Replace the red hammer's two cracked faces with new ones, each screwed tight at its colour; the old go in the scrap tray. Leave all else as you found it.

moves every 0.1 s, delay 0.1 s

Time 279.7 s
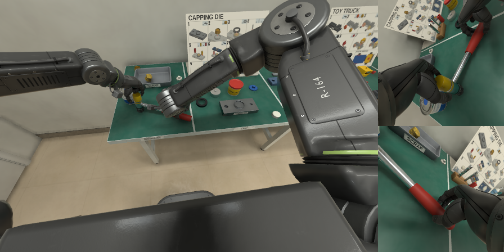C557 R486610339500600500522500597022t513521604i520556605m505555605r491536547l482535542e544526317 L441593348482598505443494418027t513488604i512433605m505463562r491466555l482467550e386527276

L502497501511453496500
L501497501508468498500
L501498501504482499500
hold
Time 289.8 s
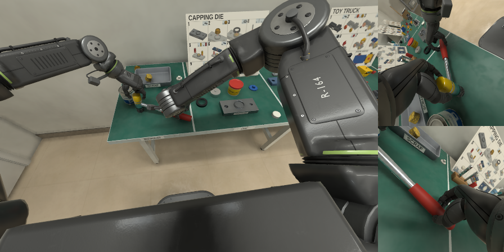C557 R486610339500600500522500597022t512521604i519556605m505555605r491536547l482535542e544526316 L441593349483598507402484489027t513488604i513433605m505463562r492466555l482467548e390535282

L501499499510443496500l501500502e492472481
L502499498511440495500e496477487
L503498498511440494500
L503498499512441494500
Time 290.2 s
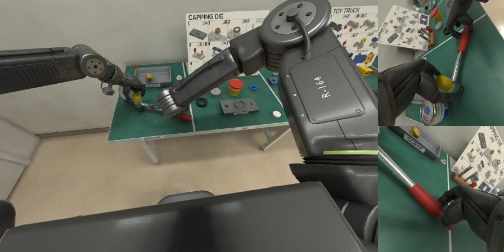C557 R486610339500600500522500597022t512521604i519556605m505555605r491536547l482535542e544525316 L441593349481598506425490435027t513488604i513433605m506463562r492466555l482467550e386527276

R501503499 L503497500511446495500
L502497501510453496500
L502497501508467497500
hold
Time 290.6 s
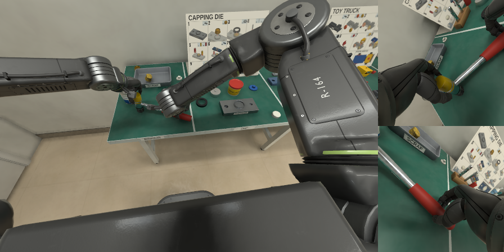C557 R486610339500600500522500597022t512521604i519556605m505555605r491536547l482535542e544526317 L441593349484598506475501403027t513488604i513433605m506463562r492466555l482467550e387526277

R501502499 L501499501
Lt500497500i500503500
Lt500495500i500505500
Li500505500
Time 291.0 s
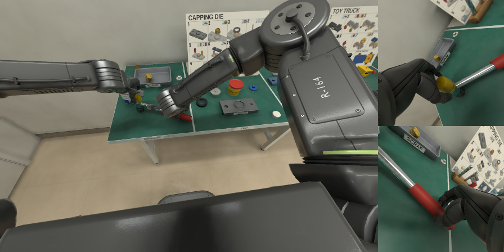C557 R486610339500600500522500597022t512521604i519556605m505555605r491536547l482535542e544526317 L442593349484598507491506401027t513488604i513434606m506463562r492466555l482467550e388526279

Lt499496500i500506500
Lt499496500i500506500
Li500506500
L501500499499502501500t500499500i500503499
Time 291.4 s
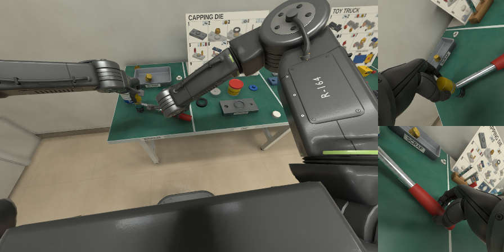C557 R486610339500600500522500597022t512521604i519556605m505555605r491536547l482535542e544526317 L442593349484598507491506401019t513483604i512440606m506463562r492466555l482467550e389526279

L500500499498511501500t501494499i501508498l500500499
L500500499496522502500t501489498i502512497m500500497r500500497l500500498
L500500499494535502500t501486497i502514496e492497490
L500500499492545503500t500487497l500500498
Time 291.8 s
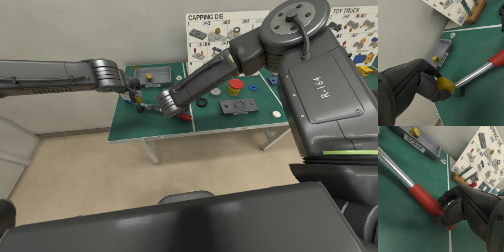C557 R485610339500600500522500597022t512521604i519556605m505555605r491536547l482535542e544526317 L441593349483598507481504402017t513482604i512441605m506463561r492466555l482467549e388526278

L501499500492551503500t500487497i502515496m500500497r500500498l501500498
L501499500492553503500r500500498
L501499501492554502500m500500497r500500498l500500498
R501503499 L500499501492555502500
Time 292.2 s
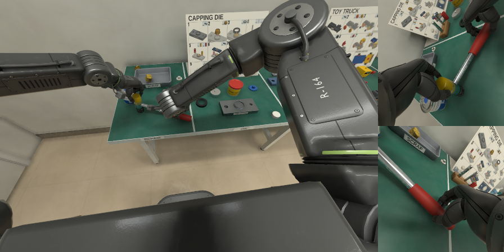C557 R485611339500600501522499597022t512521604i519556605m505555605r491536547l482535542e544526317 L441593349482598506436493423017t514481604i512441605m506463557r492466552l483467547e386526276

L501499500491556502500t499487497m500500498r500500498l500500498
L501499499491555502500
R501502499 L501499499492550502500t498488497m500500498r500499498l500499498
L501499499493542501500e521511523
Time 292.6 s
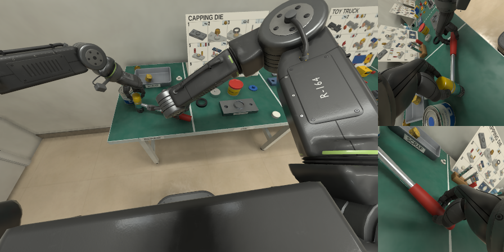C557 R485611339500600501522499597022t512521604i519556605m505555605r491536547l482535542e544526317 L441593349482598507405485472016t514481604i512441605m506463555r492466549l482467545e387534280

L501499499495529501500
Lt498488497m500499499r500499499l500499499
hold
hold
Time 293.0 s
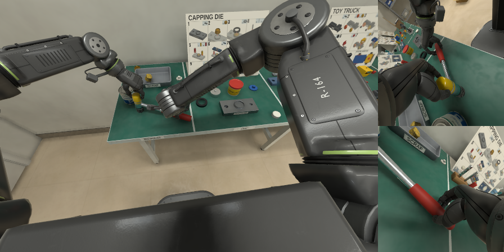C557 R485610339500600501522500597022t512521604i519556605m505555605r491536547l482535542e544526316 L441593348484598507402483510016t513481604i512441605m506463553r492465548l482466543e392536286

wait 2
Lt499491498i502512497
Lt500497499i501504499
Lt500501500i500499500
Lt500501500i500499500
Lt500502500i500498500
Lt500502500i500498500
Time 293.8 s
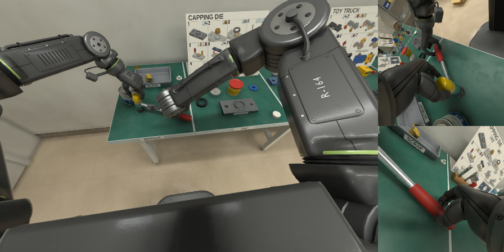C557 R485610339500600500522500597022t512521604i519556605m505555605r491536547l482535542e544526316 L441593348484598507402483512020t513483604i512438605m506462553r492465547l482465543e393536286

Lt500505500i500495500m500500501r500500501l500501501
Lm500501505r500500503
Lm500502506r500501503l500501504
Lm500501506r500501506
L501500499500499500500m500500505
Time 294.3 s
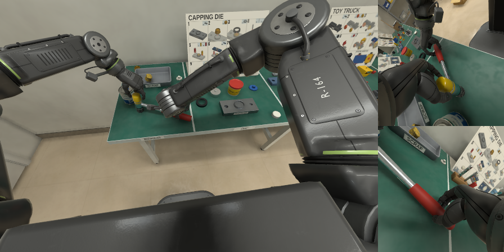C557 R485610339500600500522500597022t512521604i519556605m505555605r491536547l482535542e544526316 L441593348484598507402483512026t513487604i512434605m506464558r492465550l482466545e393536286

L501500499501493499500r500501504l501501503
L501500499503484499500
L501500499504475498500
L501499499506466498500l500500501
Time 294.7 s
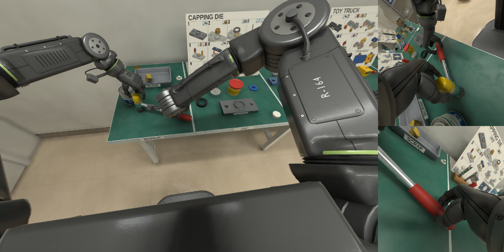C557 R485610339500600500522500597022t512521604i519556605m505555605r491536547l482535542e544526316 L441593348484598507401483502027t513488604i512434605m506464562r492467555l482467549e392536285

L500499499507457497500l500500501e484485479
L500499499509448497500
L501499499510443496500
L502499498511441495500e496478487
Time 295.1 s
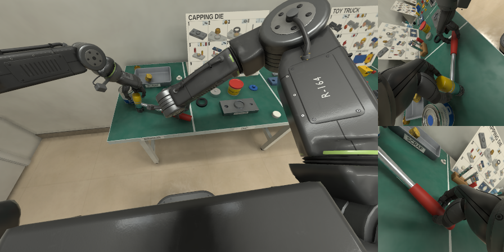C557 R486610339500600500522500597022t512521604i519556605m505555605r491536547l482535542e544525316 L441593349482598506412486455027t513488604i512434605m506463562r492467555l482467550e387532279

L503499498511440494500
L503498499511440494500
R501503499 L503498500511445495500
L503497502510453496500
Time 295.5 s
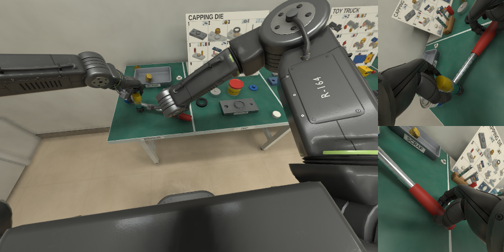C557 R486610339500600501522500597022t512521604i519556605m505555605r491536547l482535542e544526317 L441593348483598505456497410027t513488604i512434605m506463562r492467555l482467550e386526276

L502498502508468497500
R501502499 L501498501505482499500
hold
Lt500497500i501503500
